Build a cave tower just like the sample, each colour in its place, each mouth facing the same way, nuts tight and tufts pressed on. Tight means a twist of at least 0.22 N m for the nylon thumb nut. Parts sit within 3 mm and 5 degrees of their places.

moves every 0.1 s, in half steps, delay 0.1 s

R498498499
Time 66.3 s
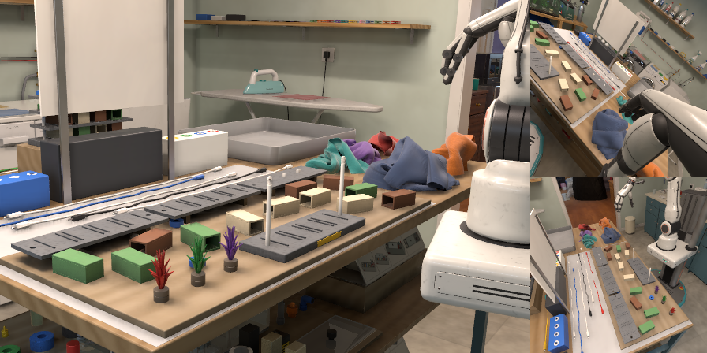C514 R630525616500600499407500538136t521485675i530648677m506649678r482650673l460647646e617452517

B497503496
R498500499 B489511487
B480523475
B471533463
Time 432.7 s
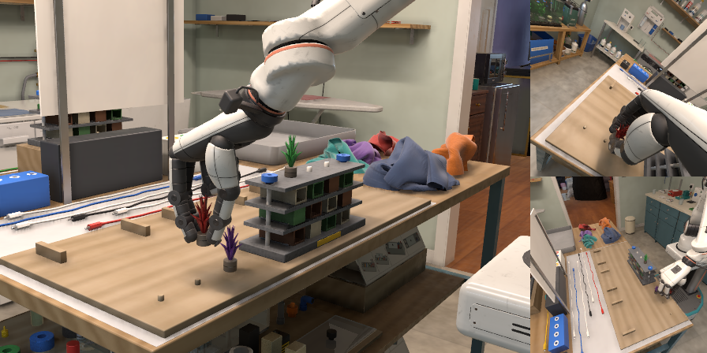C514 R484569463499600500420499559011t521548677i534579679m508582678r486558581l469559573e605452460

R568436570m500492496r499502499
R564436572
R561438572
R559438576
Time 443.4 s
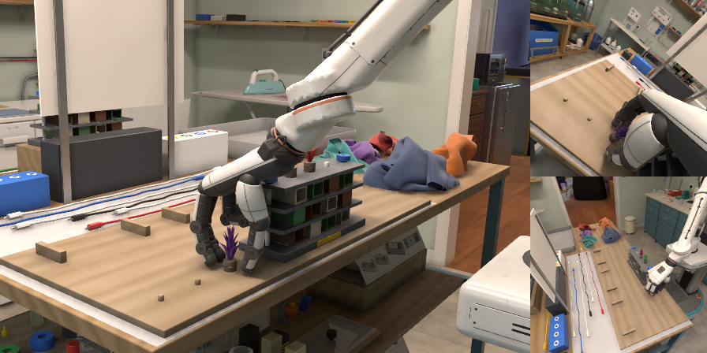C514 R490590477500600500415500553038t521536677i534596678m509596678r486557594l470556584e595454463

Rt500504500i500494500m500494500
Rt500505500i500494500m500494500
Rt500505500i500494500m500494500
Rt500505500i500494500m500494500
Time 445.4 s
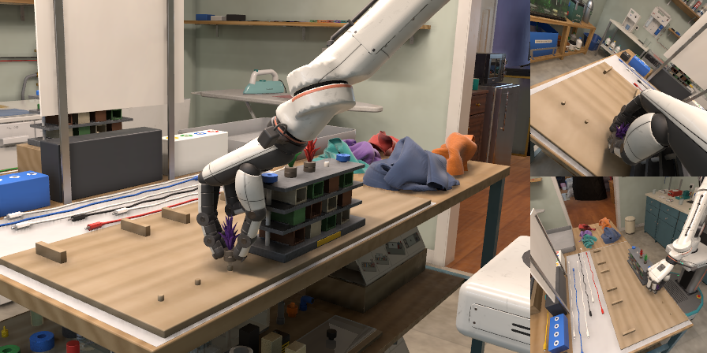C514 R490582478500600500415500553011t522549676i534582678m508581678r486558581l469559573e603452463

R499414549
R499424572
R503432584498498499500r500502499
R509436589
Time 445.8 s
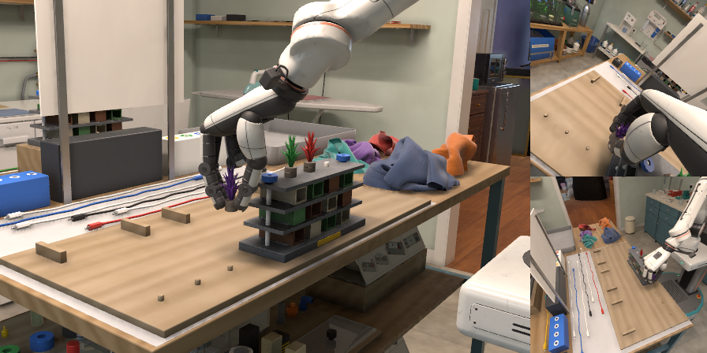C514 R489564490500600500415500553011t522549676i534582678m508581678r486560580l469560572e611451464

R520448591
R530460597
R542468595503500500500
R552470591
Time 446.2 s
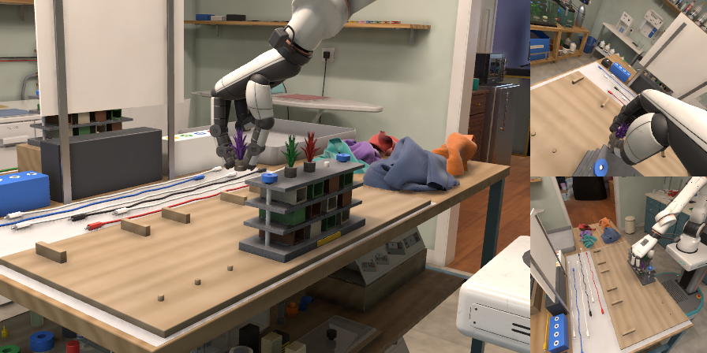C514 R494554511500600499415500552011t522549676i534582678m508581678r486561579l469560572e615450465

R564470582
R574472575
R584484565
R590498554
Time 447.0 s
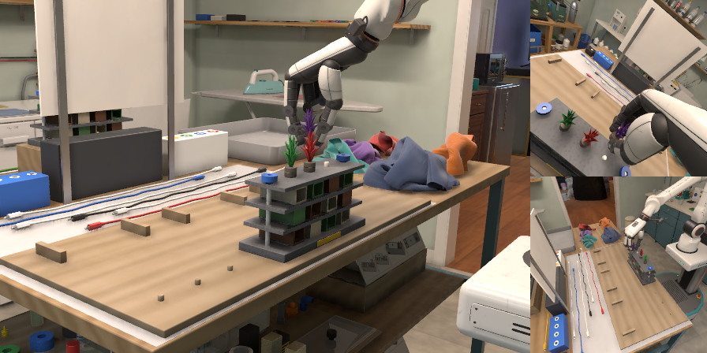C514 R527551537498600500415499552011t522549676i534581678m508581678r486561579l469560572e627451456

R534516508501498496500
R519508504
R509504502
R504502501
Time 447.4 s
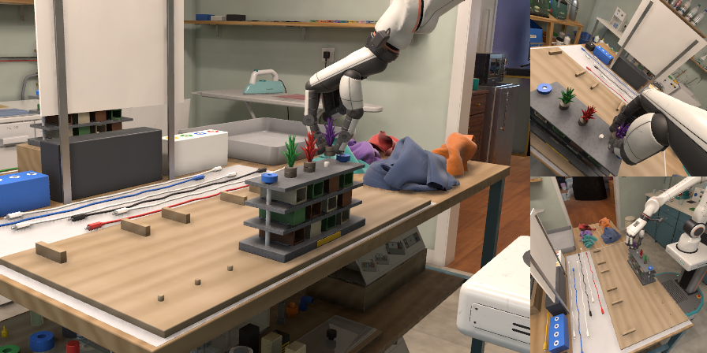C514 R534554539500600500414500552011t522549676i534581678m508581678r486561579l469560572e628451455

hold
hold
hold
hold
hold
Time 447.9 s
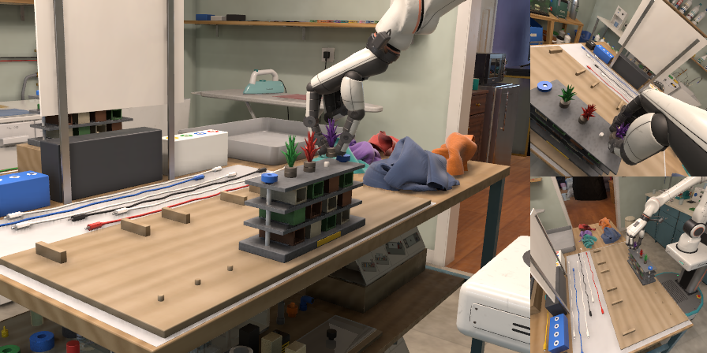C514 R534555539500600500414500552011t522549676i534581678m508581678r486561579l469560572e628451455

hold
R500500497
Rt500516495i498489496
hold
R502498501
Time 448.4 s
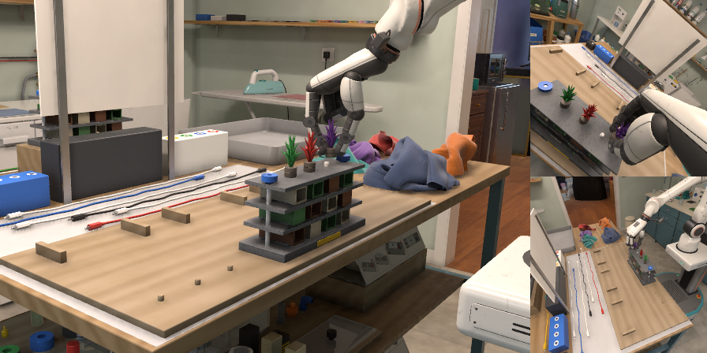C514 R534555539500600500414500552011t521549676i534581678m508581678r486561579l469560572e628451455

R500498500
R496498489
R491500476
R490500473
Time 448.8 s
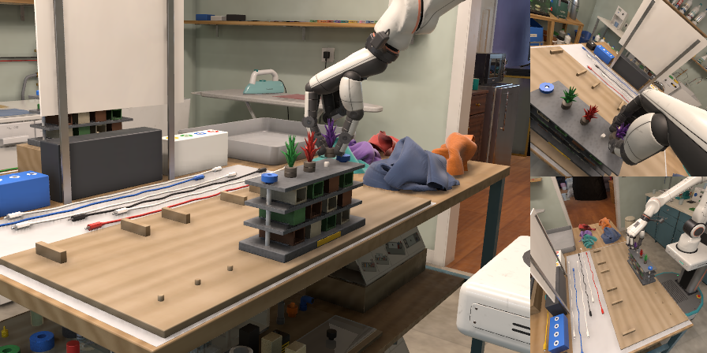C514 R533555536500600500414500552011t521549676i534581678m508581678r486561579l469560572e629451454

R492498477
R495500484
R496504492
R498508496499500502500
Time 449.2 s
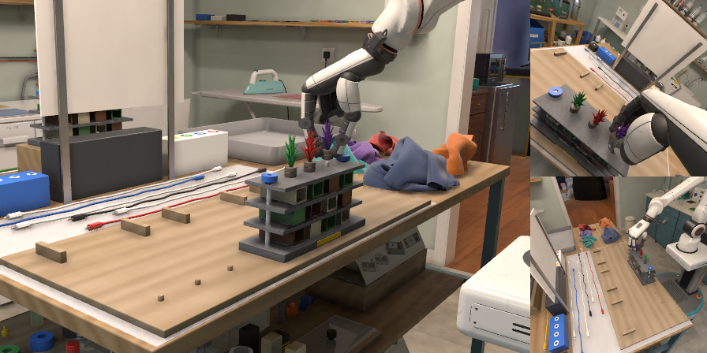C514 R531555533500600500414500552011t521549676i534581678m508581678r486561579l469560572e630451454

R500510500
R502510501
R502508501
R501506498
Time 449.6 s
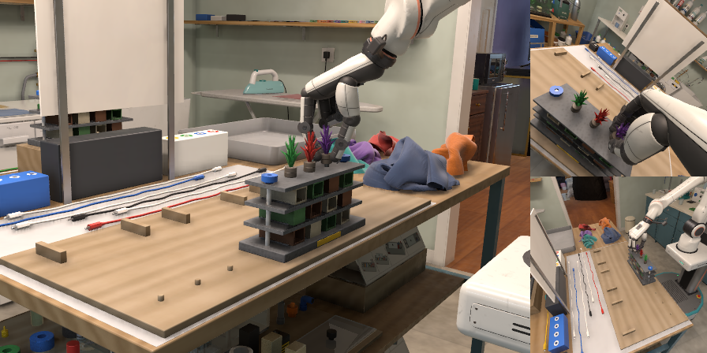C514 R531557533500600500414500552011t521548676i534581678m508581678r486561579l469560572e630451454

hold
R500500500
hold
hold
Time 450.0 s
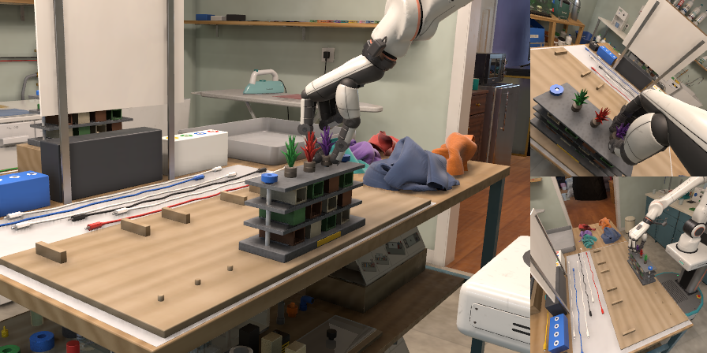C514 R531558533500600500414500552011t521548676i534581678m508581678r486561579l469560572e630451454

R500504500
R500510500
R500510500
R501510498
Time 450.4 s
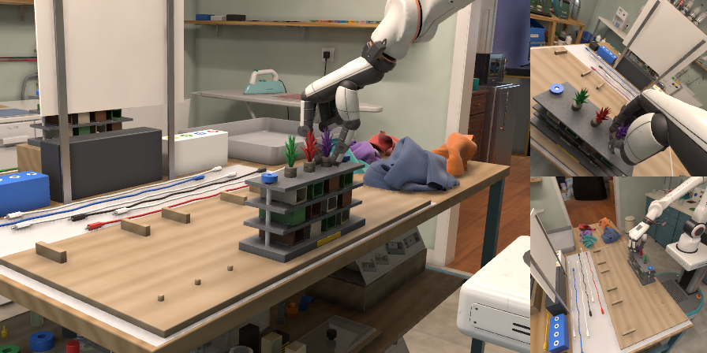C514 R531559533500600500414500552011t521548676i534580678m508580677r486561579l469560572e629451455

Rt502517495i498491497m500495498
hold
hold
R501502498
R501494498
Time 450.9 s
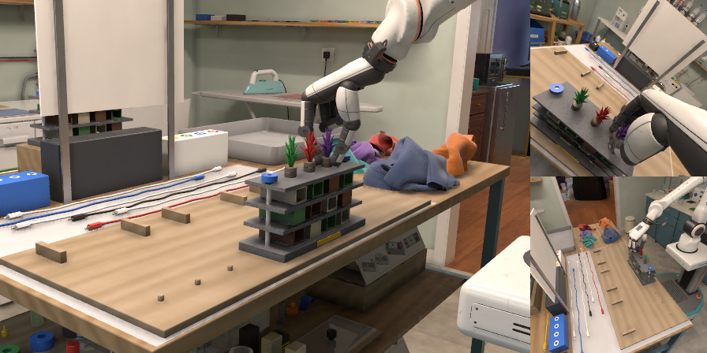C514 R531558533500600500414500552011t521548676i534580678m508581677r486561579l469560572e629451455

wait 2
Rt501513496i498493497m500495498
R498498499t500504499i499498499m500498499
Rt500499500i500501500m500501500
R500496500t500499500i500501500m500502500
R501494498t500499500i500502500m500502500
R501488498t500501500i501500500m500500499
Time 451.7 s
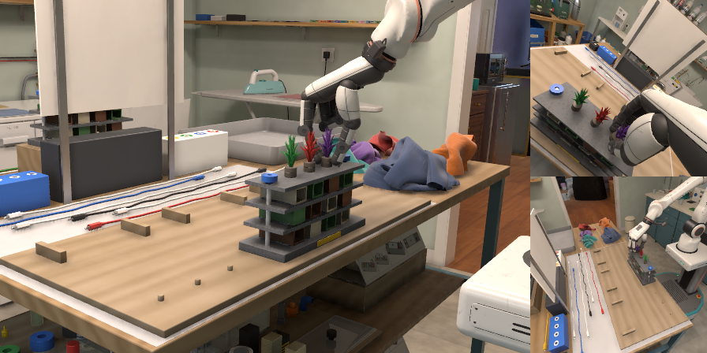C514 R531558533500600500414500552016t520546677i534582678m508583678r486561579l469560572e630451454

R500472500t501498500i500503500m500503500
R502454501t501492500i500511500m500511500r500498505l501498504
R504436501t501486500i499516500m500516500l500498504
R508426499t500482499i500518500m500517500r500497509l501497508
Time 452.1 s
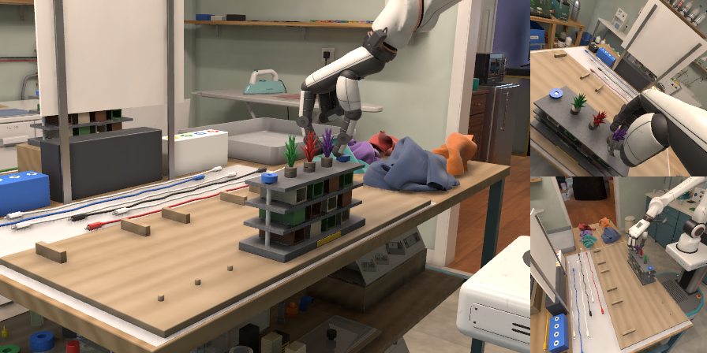C514 R531551532499600500414500552030t521540677i534590678m508591678r486560582l469558574e632451451

R523434499t500483500i500517500m500515500r500499506l500499505
R542450501t500491500r499500505l500500504
R564466500t500498500i500505500r500500503l500500502
R581478498r500500503l501500502
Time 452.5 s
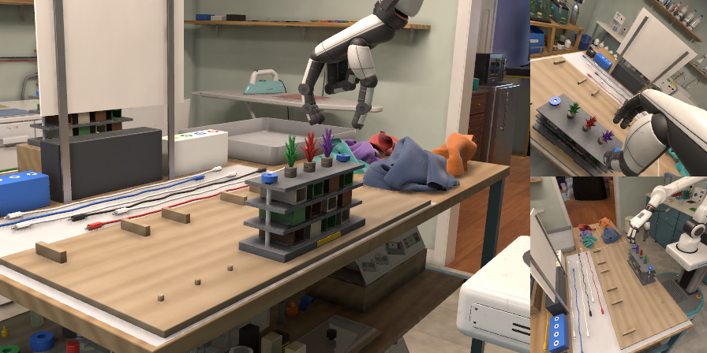C514 R538538532499600500414499552066t521522677i534609678m508609678r486558590l469557581e638454443

R577488497l501500502
R563494499r500499502l501500502
R536498502
Rr500499501l500499501
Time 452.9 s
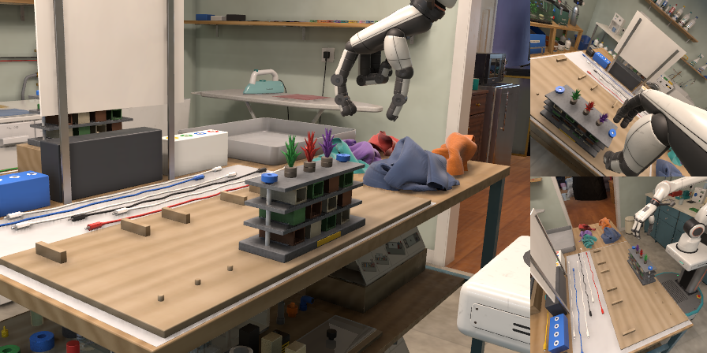C514 R552535532498600500414498552065t521523676i534610678m508609678r486558593l470556584e640457434

Rl500499501
R500502500500500497500
hold
hold
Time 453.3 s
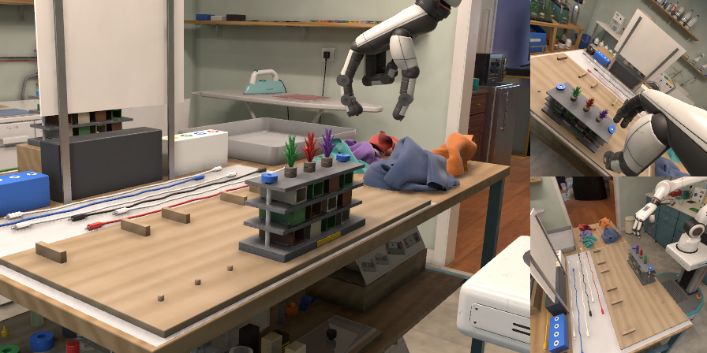C514 R553535532500600500414500552065t521523676i534610678m508609678r486557594l469555585e640457434

hold
hold
hold
hold
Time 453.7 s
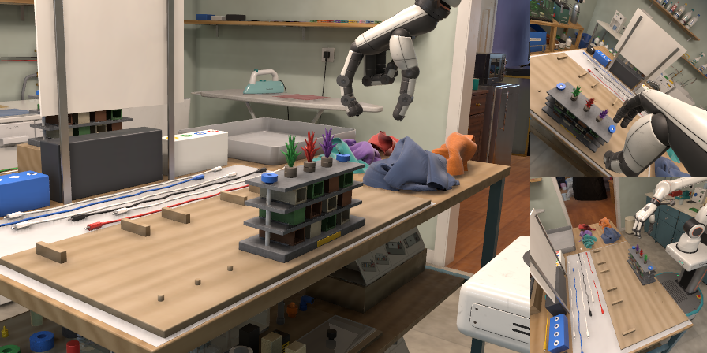C514 R553535532500600500414500552065t521523676i534610678m508609678r486557594l469555585e640457434

hold
hold
hold
hold
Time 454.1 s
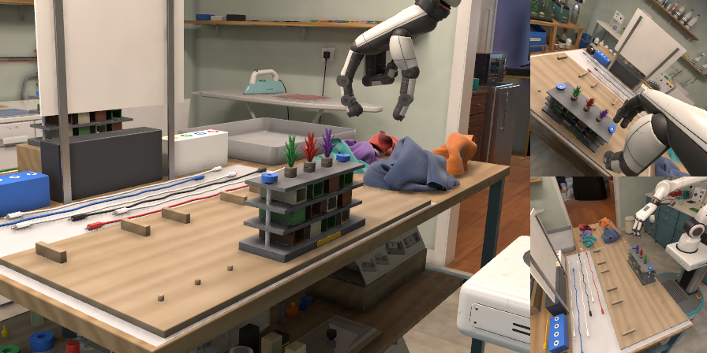C514 R553535532500600500414500552065t521523676i534610678m508609678r486557594l469555585e640457434

done
